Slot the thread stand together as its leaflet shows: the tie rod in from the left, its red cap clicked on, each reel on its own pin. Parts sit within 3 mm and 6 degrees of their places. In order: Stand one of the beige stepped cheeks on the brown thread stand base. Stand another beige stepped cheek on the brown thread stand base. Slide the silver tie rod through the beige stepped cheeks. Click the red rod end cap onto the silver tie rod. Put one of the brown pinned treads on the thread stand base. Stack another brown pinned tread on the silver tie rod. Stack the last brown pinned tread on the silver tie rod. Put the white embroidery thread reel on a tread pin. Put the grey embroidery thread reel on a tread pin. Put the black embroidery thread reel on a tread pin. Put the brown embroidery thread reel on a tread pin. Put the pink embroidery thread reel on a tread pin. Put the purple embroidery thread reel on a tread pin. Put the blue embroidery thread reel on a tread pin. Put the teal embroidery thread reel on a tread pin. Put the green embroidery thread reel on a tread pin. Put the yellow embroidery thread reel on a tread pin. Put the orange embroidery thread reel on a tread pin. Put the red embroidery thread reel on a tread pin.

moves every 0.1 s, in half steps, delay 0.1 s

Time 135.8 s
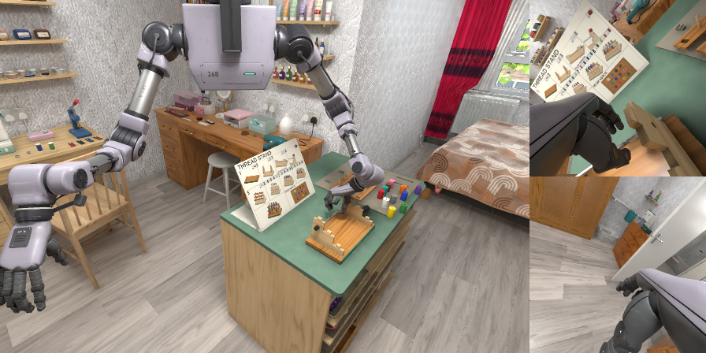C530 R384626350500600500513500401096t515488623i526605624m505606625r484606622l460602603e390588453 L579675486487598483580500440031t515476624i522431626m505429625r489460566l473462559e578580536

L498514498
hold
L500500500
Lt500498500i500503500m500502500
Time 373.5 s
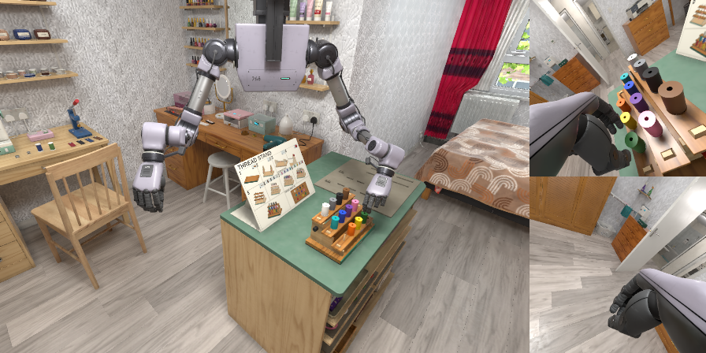C530 R420626420500600500498500400004t515537625i521556625m505555625r488557622l470557609e418604521 L608660472499600501560500580034t515478624i523428626m505429626r489460566l473462559e608602568

L566518586504526502500t500501500
L562520586504526502500
L562520588502526502500
L558518586502524500500
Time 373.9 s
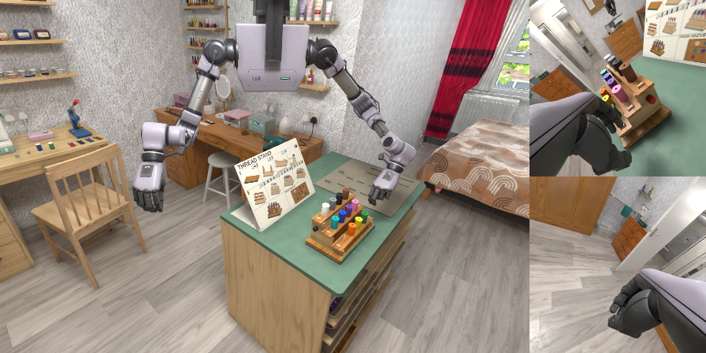C530 R420626420500600500498500400004t515537625i521556625m505555625r488557622l470557609e418604521 L622664491499600503576499565038t515480624i523427626m505427626r489460566l473462559e624587576

L556518588502522500500
L554516589502522500500
L554514591500524500500
L552512589498524500500
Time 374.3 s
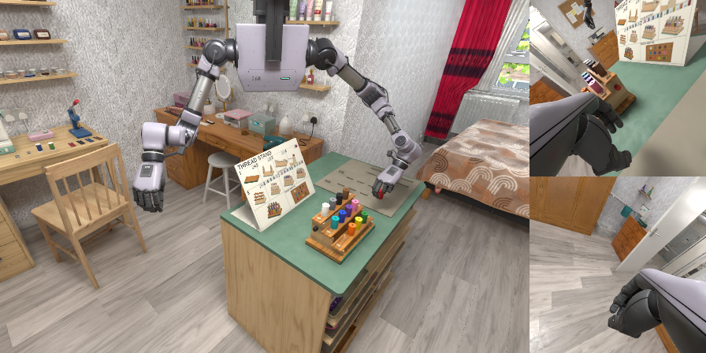C530 R420626420500600500498500400004t515537625i521556625m505555625r488557622l470557609e418604521 L635668510500600504586499551038t515480624i523427626m505427626r489460566l473462559e633575581

L550510589498524500500
L541508577496524500500
L532510562496520500500
L520522537498512500500
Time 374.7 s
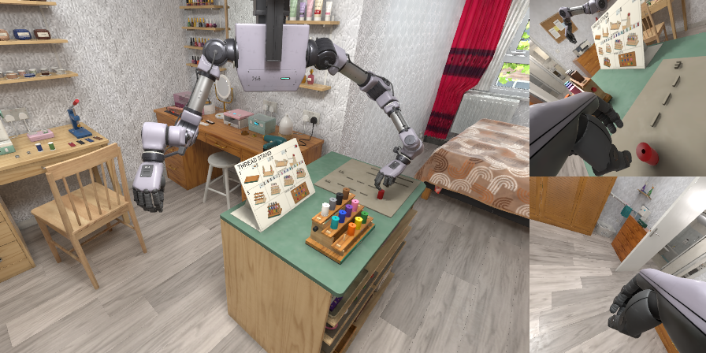C530 R420626420500600500498500400004t515537625i521556625m505555625r488557622l470557609e418604521 L645670528500600501594500535038t515480624i523427626m505427626r489460566l473462559e636568582

L507534514500506500500
L498526500
hold
hold
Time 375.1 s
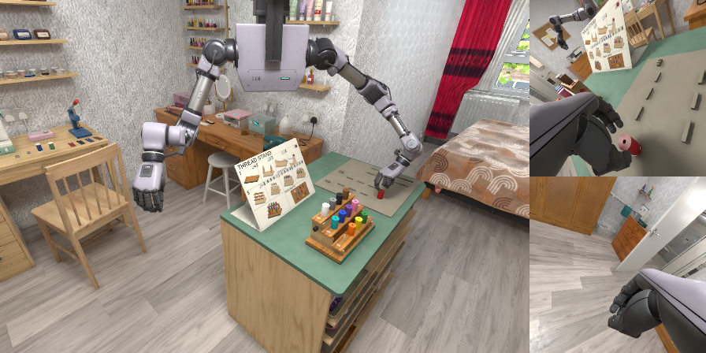C530 R419626420500600500498500400004t515537625i521556625m505555625r488557622l470557609e418605521 L648675533499600500596501529038t515480624i523427626m505427626r489460566l473462559e633573582

hold
L498514498
L498524498
L496528498
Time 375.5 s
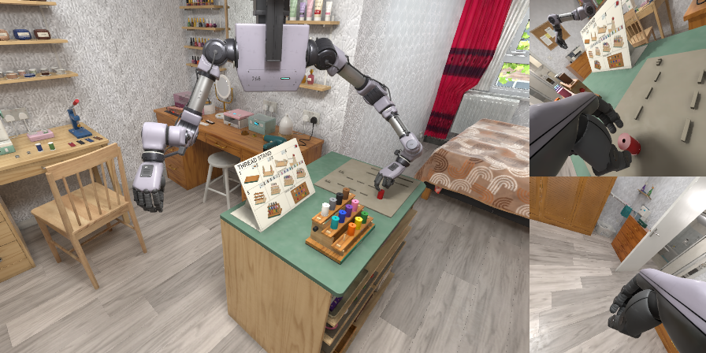C530 R420626420500600500498500400004t515537625i521556625m505555625r488557622l470557609e418605521 L648676533500600500596500529038t515480624i523427626m505427626r489460566l473462559e633575581

L500524500
L502514500
hold
L500500500
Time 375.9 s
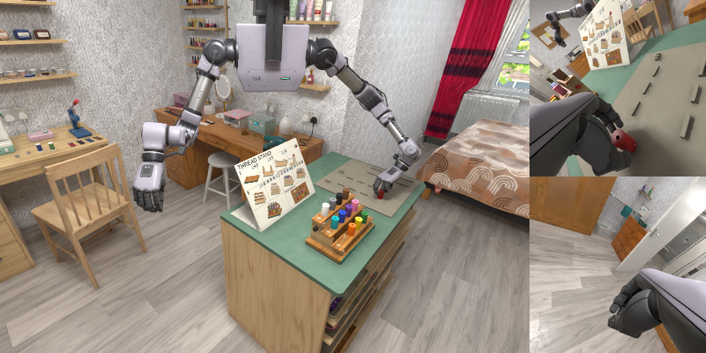C530 R420626420500600500498500400004t515537625i521556625m505555625r488557622l470557609e418605521 L648681533500600500596500529038t515480624i523427626m505427626r489460566l473462559e629580579

Lt500498500i500503499m500503499
Lt500495500i499506499m500506499
Li500505500
Lt500496500i500503500m500505500
Lt500496500i500503500
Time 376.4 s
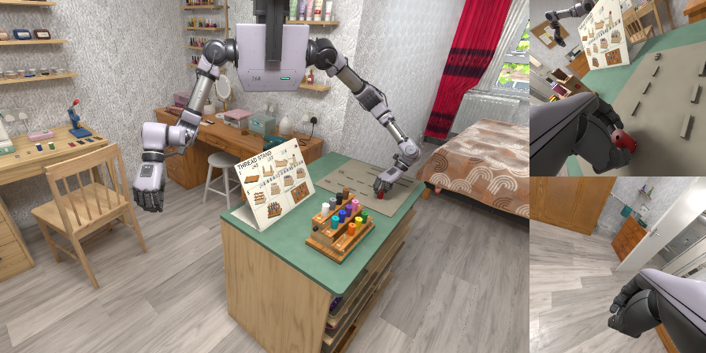C530 R420626420500600500498500400004t515537625i521556625m505555625r488557622l470557609e418605521 L648681533500600500596500529029t515476624i522431625m505432625r489460566l473462559e629580579

Lt500499500i500501500m500499500
Lt501495499i500503500m500502499r500500499l500500499
Lt501491498i500505499m500505499r500500497l500500497
L500498500t501490498m500506499
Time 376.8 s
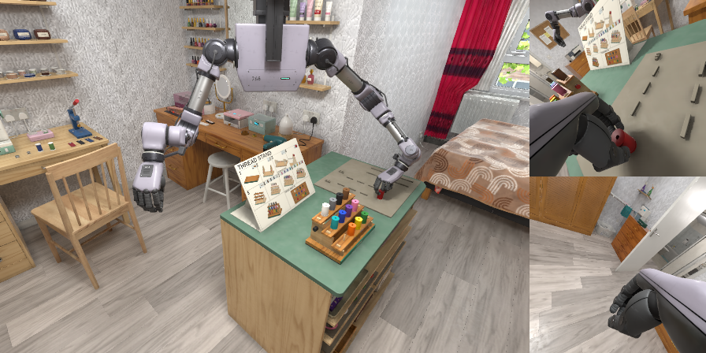C530 R420626420500600500498500400004t515537625i521556625m505555625r488557622l470557609e418605521 L648681533500600500596500529024t515473624i522434625m505433625r489460566l473462559e629580579

L502488500t501490498i500505499r500500497l500500498
L502476500i500505499m500505498r500500497l500500498
L502460500l500500498
L500450500t500492498r500500497l500500498
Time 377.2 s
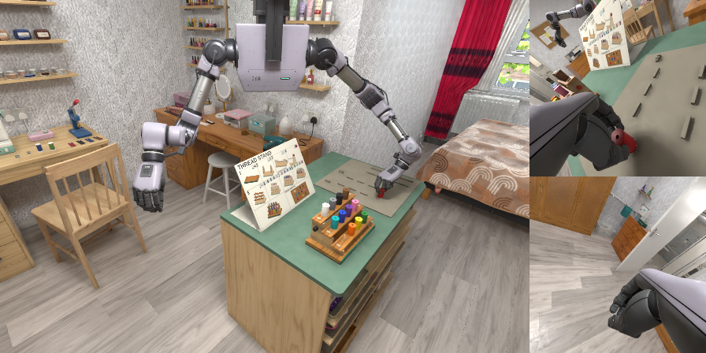C530 R420626420500600500498500400004t515537625i521556625m505555625r488557622l470557609e418604521 L648678533500600500596500529021t515471624i522435625m505435625r489460562l473462556e631577581

L500452500t500494498i500504499m500504499l500499498
L500460500t500495499i500503499m500503499r500499497l500499498
L500478500
Li500502500r500498499l500499499
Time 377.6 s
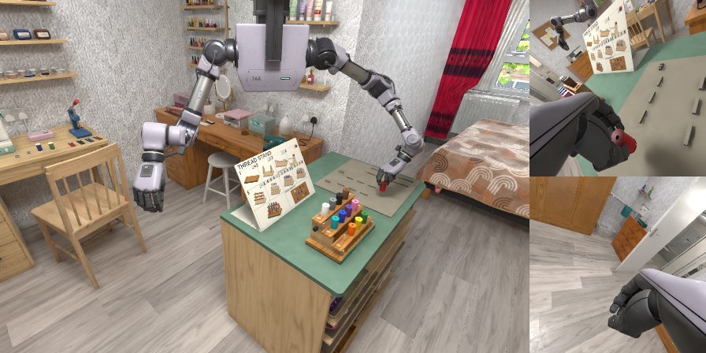C530 R420626420500600500498500400004t515537625i521556625m505555625r488557622l470557609e418604521 L648668533500600500596500529021t515472624i522435625m505435625r489460558l473461553e638564583

L498500500
hold
L498498496t500496499m500502499r500500501l500500501
L491496481500496500500i500502499
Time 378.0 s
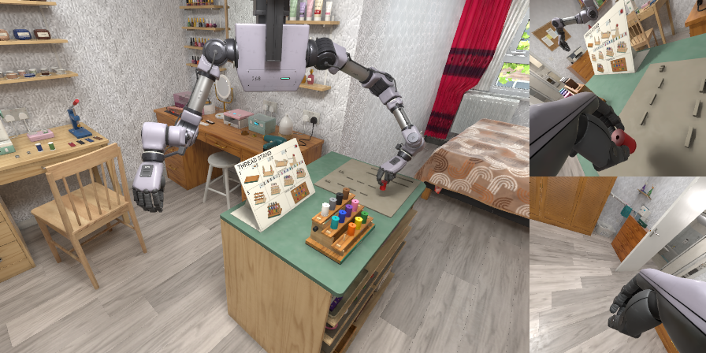C530 R420626420500600500498500400004t515537625i521556625m505555625r488557622l470557609e418604521 L648668533500600500596500529022t515472624i522435625m505435625r488458557l472460552e638563583

L479494459500492502500t500497499i500501499r500501502l500501502
L464490436502488502500m500502500r500501502
L455486419504486502500t501494499i500502500m500503500
L450482411502484502500t501491498i500504500m500505499r500500499l500500499
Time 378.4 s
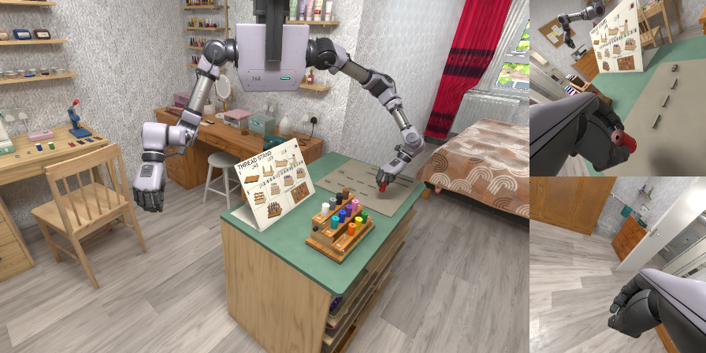C530 R420626420500600500498500400004t515537625i521556625m505555625r488557622l470557609e418605521 L643666524499600501594501534022t515472624i522435625m505435625r488459559l473461554e638565582

L448480413502484502500t501490498i500505499m500505498r500499498l500499498
L446476415502482502500t501491498r500499497
L442474414500482502500t501494499i500503499
L444474417500482500500t501495499m500503499r500500499
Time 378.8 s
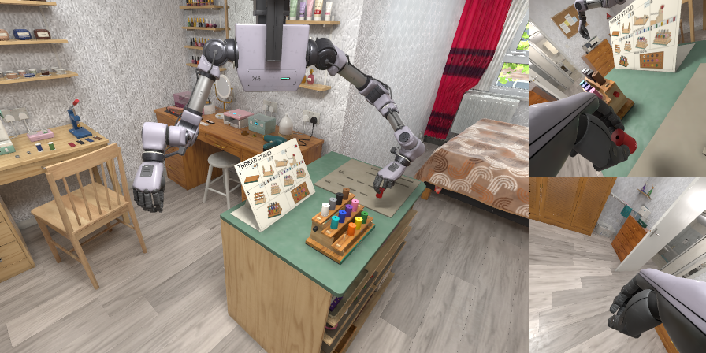C530 R420626420500600500498500400004t515537625i521556625m505555625r488557622l470557609e418605521 L631662505497600503589501546021t515472624i522436625m505435625r488458558l472461553e634574579

L442474418500480500500t500496499i500502499r500500502l500500501
L441474420498480502500t500497500i500501500m500502500r500501503l500501502
L439474420498480502500r500501503
L437478422498478500500t500496499m500502499r500501502l500501502
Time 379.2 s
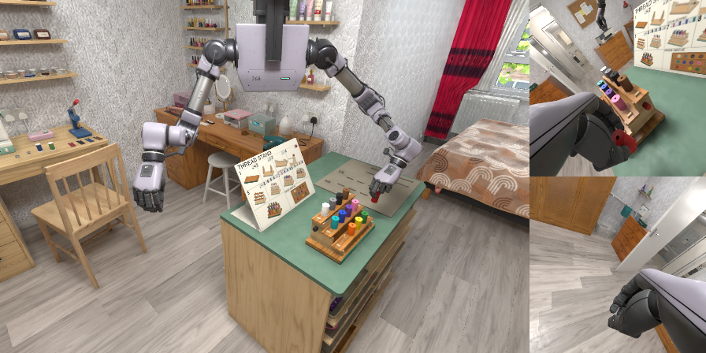C530 R420626420500600500498500400004t515537625i521556625m505555625r488557622l470557609e418605521 L619656487496600503581501558022t515473624i522435625m505435625r488458559l472461553e626585574

L433480420498478500500t500497499r500500502
L431486422498478500500r500500502l500500502
L431492422498478500500t500498500i500501500
L427498423498476498500m500501500r500501502
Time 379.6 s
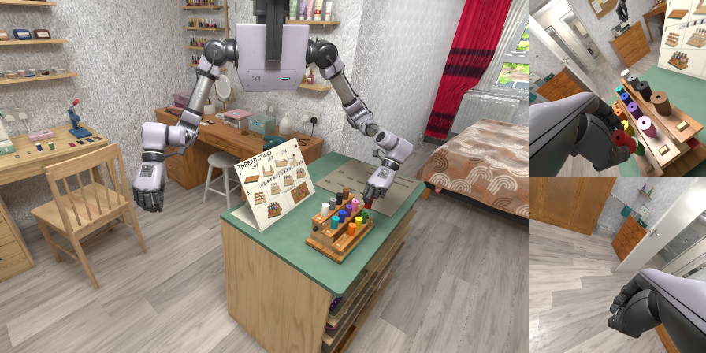C530 R420626420500600500498500400004t515537625i521556625m505555625r488557622l470557609e418605521 L604652470495600501571502571022t515473624i522435625m505435625r489459561l473462556e611600564

L429502427498476498500l500501501
L427506427498476496500
L427510427500474494500r500500501
L434516434502472494500t500498499l500500501
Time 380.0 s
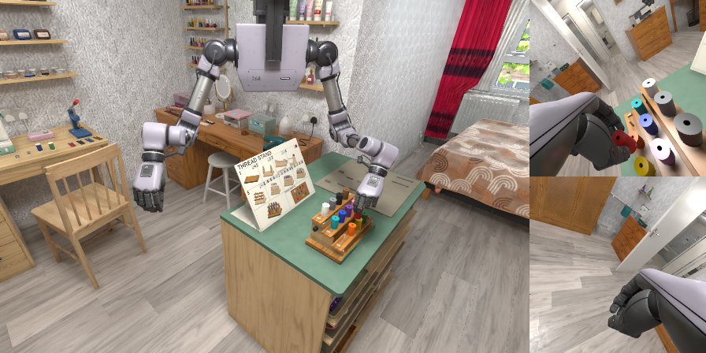C530 R420626420500600500498500400004t515537625i521556625m505555625r488557622l470557609e418605521 L589652454496600499557503582023t515473625i522435626m505435626r489460563l473462557e587611550

L447522449502474494500
L466530470500484494500
L485534489500494496500
L500524500500498498500
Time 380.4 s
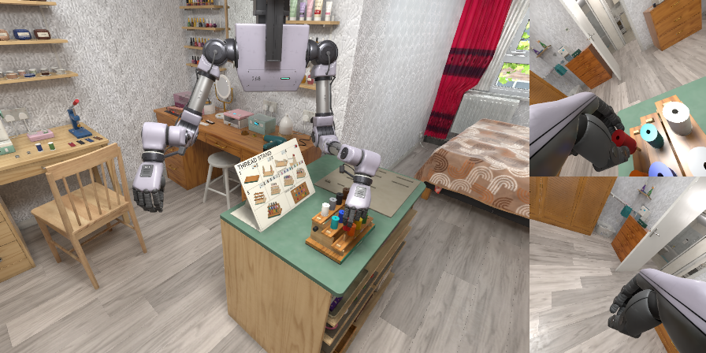C530 R419626420500600500498500400004t515537625i521556625m505555625r488557622l470557609e418605521 L577656442499600500541500591023t515473624i522435626m505435626r489460564l473462558e568613540

L500510500t501497499m500502499
hold
Lt501496499r500500499l500500499
Lt500493499i500503499m500503499r500500498l500500498
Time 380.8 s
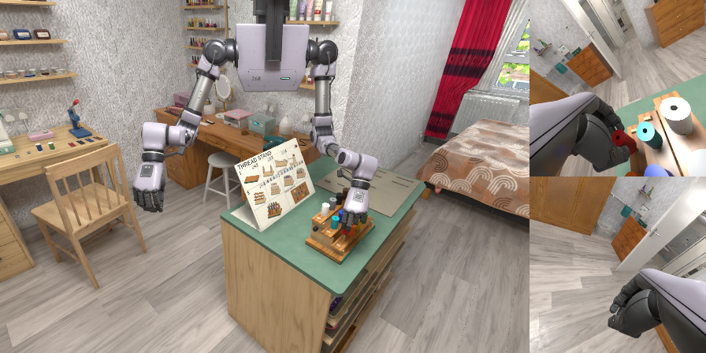C530 R420626420500600500498500400004t515537625i521556625m505555625r488557622l470557609e418605521 L577659442500600500540500591022t515473624i522435626m505435625r489460564l473462558e566613540

L500506500498500502500t500492499m500504499r500500497
L500514498498500504500i500504499r500500497l500500498
L502518500498500504500t500494499i500503499r500500497l500500498
L500516500t500495499i500502499m500503499r500499498
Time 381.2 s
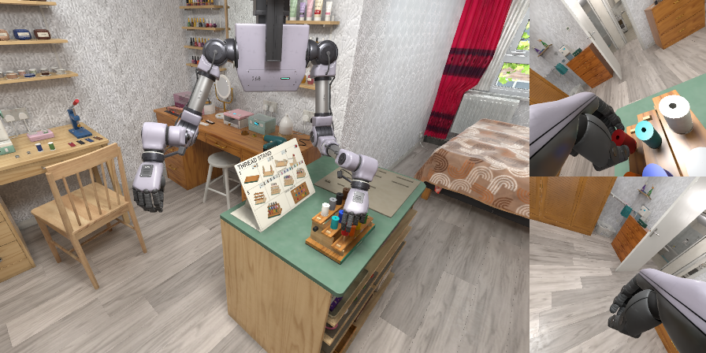C530 R420626420500600500498500400004t515537625i521556625m505555625r488557622l470557609e418605521 L577661442499600499540501591021t515472624i522435625m505435625r489460561l473462556e567613541

L500512500t500497499i500501500l500499499
Lm500502499r500499501l500499500
Lt501498500r500500502l500500501
Lr500501503l500500502
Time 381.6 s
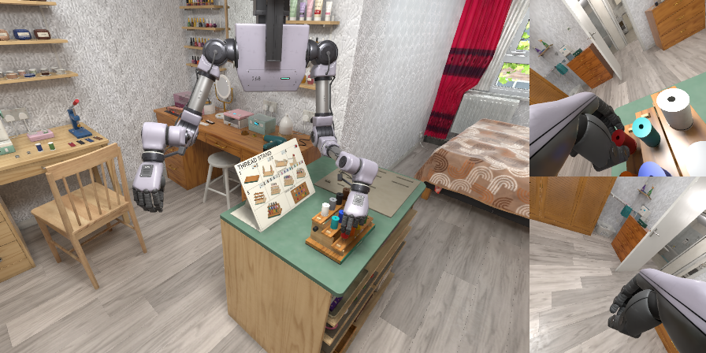C530 R420626420500600500498500400004t515537625i521556625m505555625r488557622l470557609e418605521 L577663442498600499540502591022t515473624i522435626m505435625r488459559l473461554e568613541

L500502500t500498500i500501500m500501500
L500510500r500500502l500500502
L500520500r500500502
L500524500
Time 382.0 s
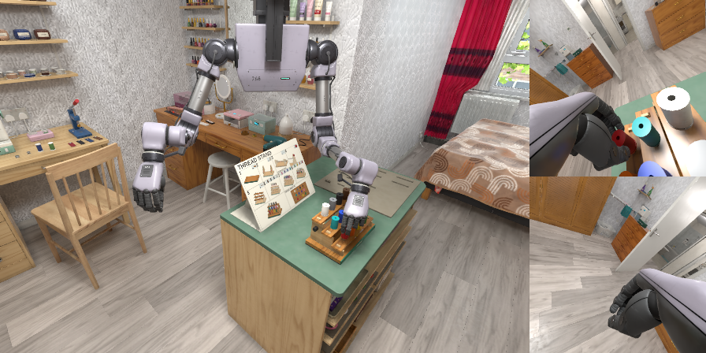C530 R420626420500600500498500400004t515537625i521556625m505555625r488557622l470557609e418605521 L577664442498600499540502591023t515473625i522435626m505435626r489460562l473462556e568613541

L500522500l500500501
L500512500r500500501
Lt500499500i500500499
Li500500499m500501500
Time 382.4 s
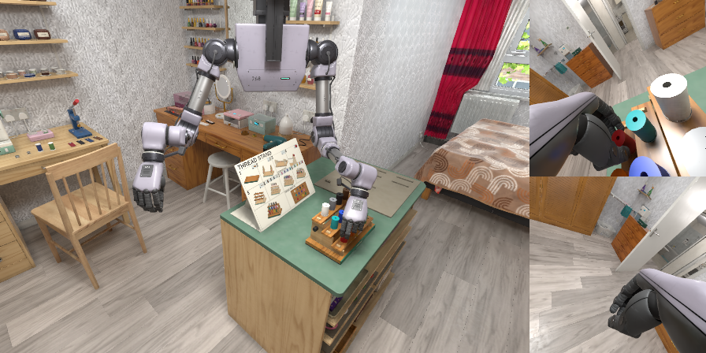C530 R420626420500600500498500400004t515537625i521556625m505555625r488557622l470557609e418605521 L577669442498600499540502591023t515473625i522435626m505435626r489460564l473462558e568613541

Lt500501500i500499500m500499500r500500499l500500499
hold
Lt500501500i500499501m500498500
Lt500501500i500499500
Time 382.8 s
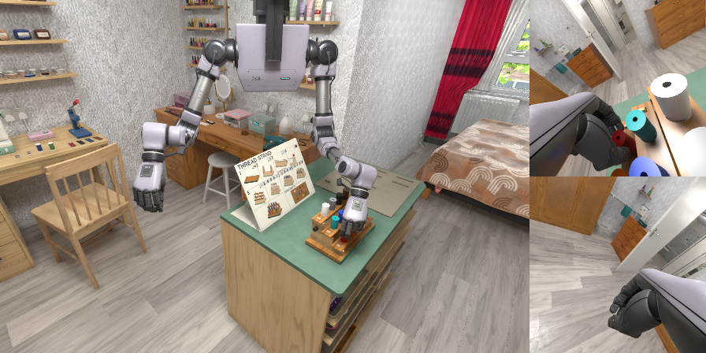C530 R420626420500600500498500400004t515537625i521556625m505555625r488557622l470557609e418605521 L577669442498600499540502591025t515474625i522434625m505434626r489460564l473462557e568613541

Lt500503500i500496500m500497500r500500501l500500501
Lt500504500i501495500m500495500
Lt500503500r500500502l500501502
hold
L500502500
